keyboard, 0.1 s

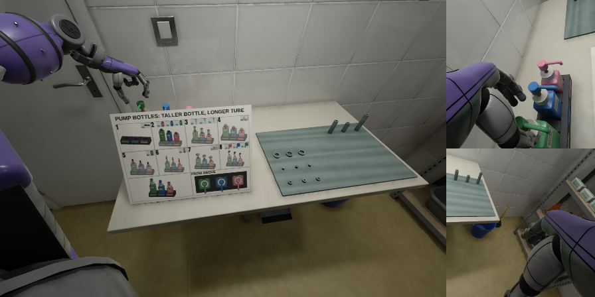R 542 151 -26, 0 100 0, 60 0 80, 96, tips 15 -12 123, 21 106 124, 4 106 125, -13 107 122. L -301 308 552, 2 100 -3, -72 0 -69, 50, tips 15 -15 124, 24 -79 126, 6 -80 125, -10 -40 66. Base. Head 37 46. Camera 559, 0 72 70, 100 0 0

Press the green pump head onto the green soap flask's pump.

L> d3 r9 s16 z18
